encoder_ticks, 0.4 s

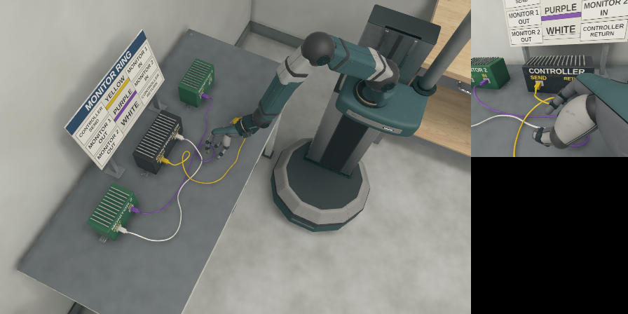R joints 51 49 114 -40 61, 473 -457 110, 73 -7 -69, -9 -100 0, 16, tips 15 25 125, 15 68 125, 7 43 74. Torso joints 713. Base. Camera 1097 -124 1454, -43 -16 -89, -42 91 3
2633,2607,3342,1597,2737,16,15,25,125,15,68,125,7,43,74,713,0,0,2048

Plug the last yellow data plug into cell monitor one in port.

2632,2608,3341,1598,2737,16,15,26,125,15,68,125,7,43,73,713,-119,0,2051
